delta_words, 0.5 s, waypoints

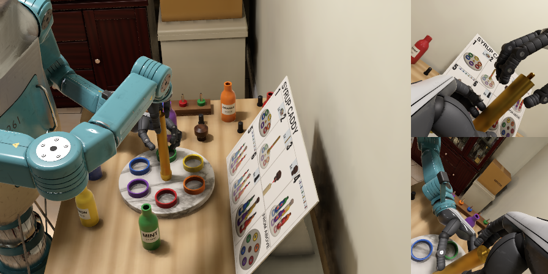R -138 817 1048, -1 100 0, 10 0 99, 44, tips 15 18 124, 21 76 125, 4 77 125. L -140 893 1052, 27 5 -96, -96 0 -28, 36, tips 15 -21 124, 21 -72 125, 4 -72 125. Base. Camera 1026, -2 64 77, 100 4 0

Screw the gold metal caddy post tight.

R up 1 away 1 ccw 42 close 2t500503500i500498500m500498500 L right 0 open 1t500500500i500500500m500500500 B500500500
